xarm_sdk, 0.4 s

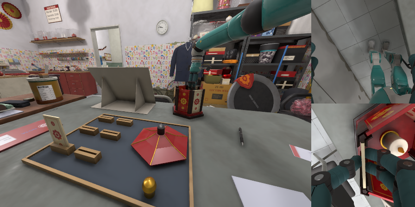R 449 -692 144, 0 3 -100, -14 99 3, 0, tips 0 -9 146, 12 9 146, -12 8 147. L 426 236 332, 0 0 -100, 0 -100 0, 126, tips 0 75 145, 12 -74 147, -12 -74 147. Base. Head -46 20. Camera 168 -67 272, 66 -67 -34, -72 -70 0
right.set_servo_cartesian([449.3, -691.7, 144.1, 178.3, 0.2, -172.0])
right.set_gripper_position(0)
right.move_thumb(0.0, -8.6, 145.7)
right.move_index(11.5, 8.6, 146.4)
right.move_middle(-11.5, 8.2, 146.8)
left.set_servo_cartesian([426.1, 236.4, 332.1, 179.9, 0.0, 0.0])
left.set_gripper_position(850)
left.move_thumb(0.0, 75.1, 145.4)
left.move_index(11.5, -74.1, 146.5)
left.move_middle(-11.5, -74.1, 146.5)
base.move(0.0, 0.0, 0.0)
head.move(-45.8, 19.9)

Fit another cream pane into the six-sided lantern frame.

right.set_servo_cartesian([448.7, -691.7, 144.2, 178.3, 0.1, -172.0])
right.set_gripper_position(103)
right.move_thumb(0.0, -18.1, 144.9)
right.move_index(11.5, 18.1, 146.5)
right.move_middle(-11.5, 16.8, 146.9)
left.set_servo_cartesian([426.1, 236.1, 332.0, 179.9, 0.0, 0.0])
base.move(0.0, -0.1, 0.0)
